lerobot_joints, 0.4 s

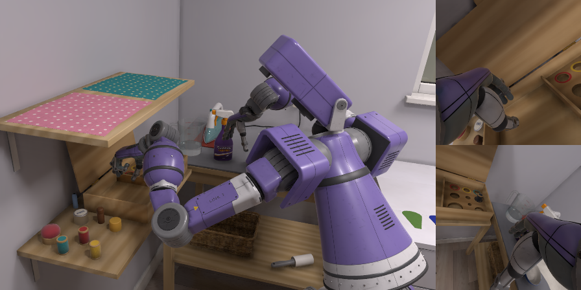R joints 138 10 -80 117 -106 104 -77, 413 76 183, 0 0 -100, 100 0 0, 96, tips 15 -12 123, 21 106 124, 4 106 125, -13 107 122. L joints 56 60 -2 117 29 -97 52, 518 443 102, 15 12 -98, -76 -62 -19, 34, tips 15 -22 125, 23 -71 126, 7 -71 126, -10 -40 66. Torso joints 354. Base. Camera -486 836 676, 73 -56 -40, -58 -81 6
{"right_j1.pos": 138.1, "right_j2.pos": 10.2, "right_j3.pos": -80.1, "right_j4.pos": 117.3, "right_j5.pos": -105.7, "right_j6.pos": 104.3, "right_j7.pos": -76.6, "right_grip.pos": 100, "right_thumb_x.pos": 14.9, "right_thumb_y.pos": -11.9, "right_thumb_z.pos": 123.1, "right_index_x.pos": 21.1, "right_index_y.pos": 105.6, "right_index_z.pos": 124.2, "right_middle_x.pos": 3.9, "right_middle_y.pos": 106.2, "right_middle_z.pos": 125.3, "right_ring_x.pos": -12.6, "right_ring_y.pos": 106.7, "right_ring_z.pos": 121.6, "left_j1.pos": 55.5, "left_j2.pos": 59.7, "left_j3.pos": -2.1, "left_j4.pos": 116.8, "left_j5.pos": 29.1, "left_j6.pos": -97.2, "left_j7.pos": 51.9, "left_grip.pos": 35, "left_thumb_x.pos": 14.9, "left_thumb_y.pos": -22.4, "left_thumb_z.pos": 124.8, "left_index_x.pos": 23.5, "left_index_y.pos": -71.3, "left_index_z.pos": 125.6, "left_middle_x.pos": 6.6, "left_middle_y.pos": -71.3, "left_middle_z.pos": 125.7, "left_ring_x.pos": -9.9, "left_ring_y.pos": -40.1, "left_ring_z.pos": 65.8, "t1.pos": 354.1, "forward.pos": 0.0, "left.pos": 0.0, "turn_left.pos": 0.0}

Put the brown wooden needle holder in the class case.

{"right_j1.pos": 138.1, "right_j2.pos": 10.2, "right_j3.pos": -80.1, "right_j4.pos": 117.3, "right_j5.pos": -105.7, "right_j6.pos": 104.3, "right_j7.pos": -76.6, "right_grip.pos": 100, "right_thumb_x.pos": 14.9, "right_thumb_y.pos": -11.9, "right_thumb_z.pos": 123.1, "right_index_x.pos": 21.1, "right_index_y.pos": 105.6, "right_index_z.pos": 124.3, "right_middle_x.pos": 3.9, "right_middle_y.pos": 106.2, "right_middle_z.pos": 125.3, "right_ring_x.pos": -12.6, "right_ring_y.pos": 106.7, "right_ring_z.pos": 121.6, "left_j1.pos": 35.8, "left_j2.pos": 63.9, "left_j3.pos": 21.5, "left_j4.pos": 113.3, "left_j5.pos": 38.1, "left_j6.pos": -92.1, "left_j7.pos": 43.8, "left_grip.pos": 36, "left_thumb_x.pos": 14.8, "left_thumb_y.pos": -22.5, "left_thumb_z.pos": 124.8, "left_index_x.pos": 23.4, "left_index_y.pos": -71.2, "left_index_z.pos": 125.6, "left_middle_x.pos": 6.6, "left_middle_y.pos": -71.4, "left_middle_z.pos": 125.7, "left_ring_x.pos": -9.8, "left_ring_y.pos": -40.1, "left_ring_z.pos": 65.8, "t1.pos": 354.1, "forward.pos": 0.1, "left.pos": -0.1, "turn_left.pos": 0.0}
